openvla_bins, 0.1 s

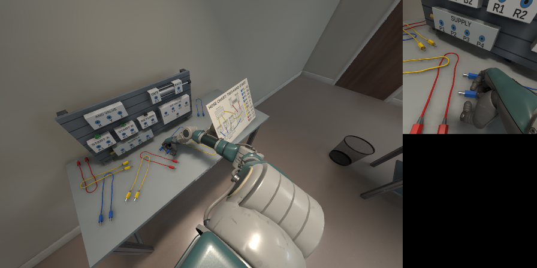R -201 118 822, -26 86 43, -80 -44 40, 14, tips 18 26 106, 18 68 107, 6 44 73, -10 40 66, -21 39 60. Base. Head -50 48. Camera 1446, 0 -67 -74

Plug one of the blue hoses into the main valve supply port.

128 128 128 128 128 128 38 128 128 128 128 128 128 128 128 128 128 128 128 128 128 128 128 128 128 128 128
